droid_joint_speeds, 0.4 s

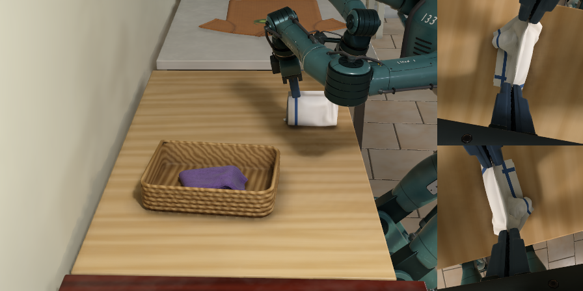R joints 109 1 -96 112 -82 97 -77, 321 14 97, 23 -27 -93, 5 -96 29, 2. L joints 91 27 -83 96 108 -85 -109, 420 19 99, -19 -30 -94, -6 96 -29, 2. Torso joints 254. Base. Camera 507 1676 758, 6 -90 -44, -100 -6 -2

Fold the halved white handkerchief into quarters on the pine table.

[-0.04, -0.23, -0.10, -0.20, -0.02, 0.02, -0.01, 1.00, -0.13, 0.19, 0.02, 0.10, -0.03, 0.10, -0.13, 1.00, 0.002, 0.000, 0.000, 0.000]
